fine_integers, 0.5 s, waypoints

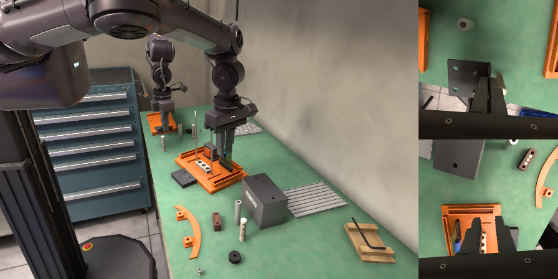R 519 -187 974, -2 -1 -100, -87 -50 2, 20. L 357 135 909, -1 -1 -100, 32 -95 0, 2. Base. Camera 373 -787 1329, 15 87 -46, 99 -17 0
51939,-18665,97436,27028,-15577,-149,1973,35656,13479,90871,30947,5093,-99,210,0,0,0

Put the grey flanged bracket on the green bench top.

55928,-9102,98363,26372,-16565,-231,1973,35488,15524,84083,30656,6850,-13,0,-4,0,-2
